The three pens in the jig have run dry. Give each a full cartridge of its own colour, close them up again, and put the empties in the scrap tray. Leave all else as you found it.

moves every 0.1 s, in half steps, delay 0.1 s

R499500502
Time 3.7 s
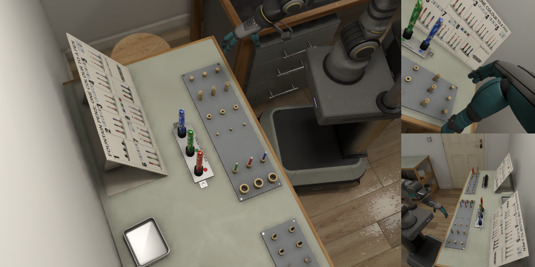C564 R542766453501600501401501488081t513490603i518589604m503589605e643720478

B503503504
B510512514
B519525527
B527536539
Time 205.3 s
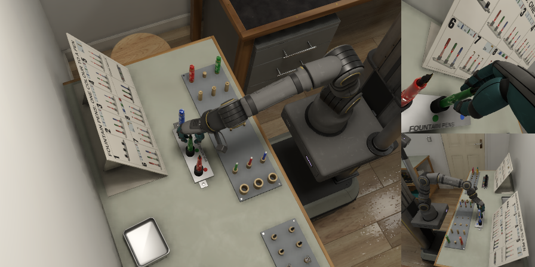C564 R505797390501600501402501521017t513524604i518553605m503554605e602737419

Rt500504500i500499500m500496500
Rt500504500m500496500
Rt500504500m500496500
Rt500499500m500495500
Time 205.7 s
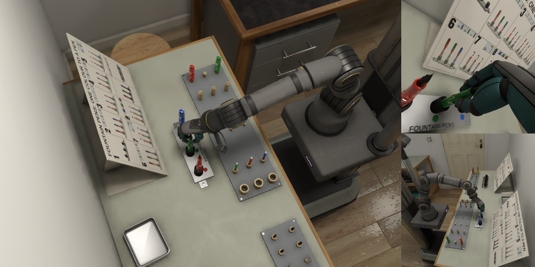C564 R505797390501600501402501521009t513528604i518552606m503549605e602737419

Rm500495500
Rm500495500
Rt500508498i500494498m500499499
Rt501515496i500490497m500498498
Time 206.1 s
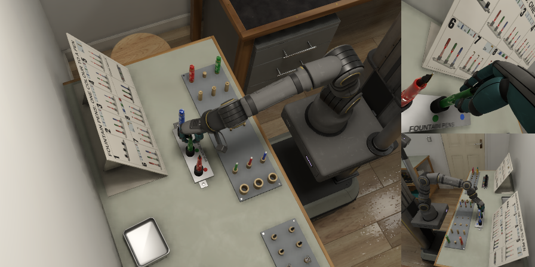C564 R505797390501600501402501521008t513528605i518552606m503544605e602737419

hold
Rt502514495i499490496m500497498
Ri499489496
Rt502514495i499488496
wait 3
R498500501500494500500
R499500502500488500500t503521491i498484493m501497499
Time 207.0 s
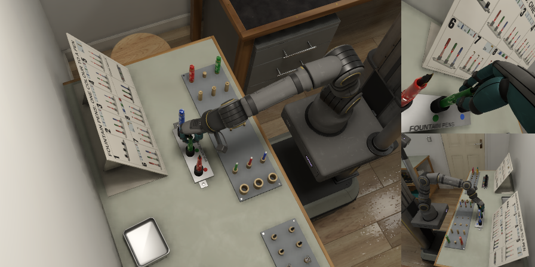C564 R506797390501600501402501521003t512531604i518550606m503542603e602737419

R499500502500482500500t504523490i498483493
R499500502500480500500t504524489i499482492
R499500502500478500500
R498500501500478500500i498481492
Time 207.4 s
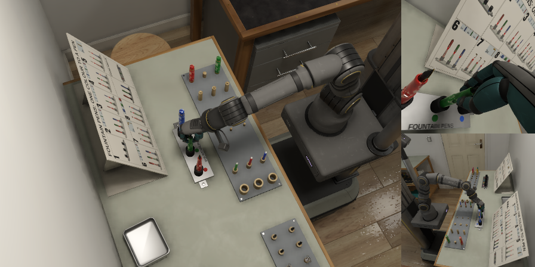C564 R506797390501600501401501513001t512532604i518550606m504541603e603736420

R497500503500478500500t505526487i495480491m500497499
R494500505500480500500t504528485m500494497
R494500505500480500500t505531482i497477488
R494500505500480500500
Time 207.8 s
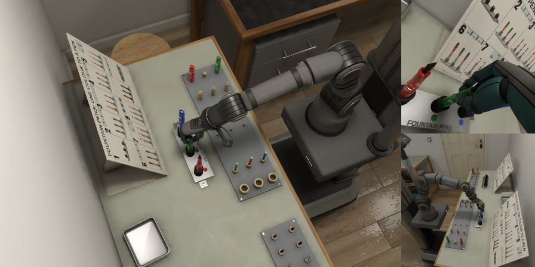C564 R506797390501600501400501501000t512533604i518550606m504540603e603736422

R494500505500478500500
R494500505500480500500m500496497
R494500505500486500500
R494500505500492500500
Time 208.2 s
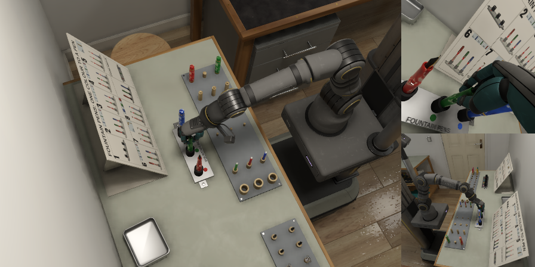C564 R506797390501600501401501490000t512533604i518550606m504538602e603736423

Rt504531482m501498499
hold
hold
hold
